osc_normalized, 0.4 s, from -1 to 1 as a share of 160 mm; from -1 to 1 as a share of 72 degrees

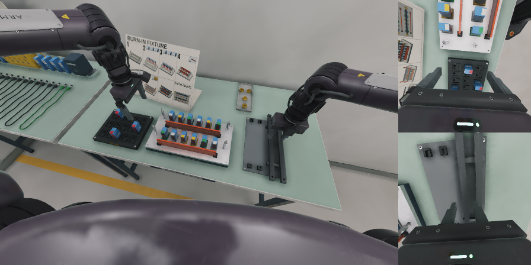R 459 -303 86, -1 1 -100, -17 -99 0, 39. L 508 283 178, 0 -1 -100, -99 16 0, 110. Base. Camera 126 4 602, 54 4 -84, 7 -100 0

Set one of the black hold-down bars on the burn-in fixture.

[0.002, -0.007, -0.149, 0.000, -0.003, 0.000, 0.40, 0.000, 0.000, 0.000, 0.000, 0.000, 0.000, -0.99, 0.000, 0.000, 0.000]
